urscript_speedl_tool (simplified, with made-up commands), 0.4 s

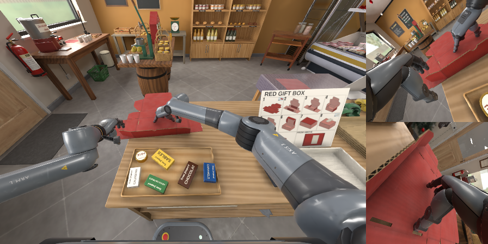R -121 545 550, -1 94 35, -100 -2 3, 72, tips 17 -13 121, 29 108 123, 6 44 75, -13 40 67. L -308 461 371, -2 97 24, 11 24 -96, 69, tips 17 -4 124, 27 -89 125, 6 -90 125, -16 -89 121. Base. Head 0 46. Camera 1381, 0 72 70, 100 0 0

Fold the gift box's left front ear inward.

right: speedl(in_tool([0.000, 0.000, 0.000, 0.00, 0.00, 0.00]), a=5)
right: rq_move(103)
right: set_thumb([0.000, 0.000, 0.000])
right: set_index([0.000, 0.000, 0.000])
right: set_middle([0.000, 0.000, 0.000])
right: set_ring([0.000, 0.000, 0.000])
left: speedl(in_tool([-0.049, 0.054, 0.033, -0.04, 0.00, 0.00]), a=5)
left: rq_move(71)
left: set_thumb([0.000, 0.000, 0.000])
left: set_index([0.000, 0.000, 0.000])
left: set_middle([0.000, 0.000, 0.000])
left: set_ring([0.000, 0.000, 0.000])
set_base([0.000, 0.000, 0.000])
set_head([0.00, 0.00])
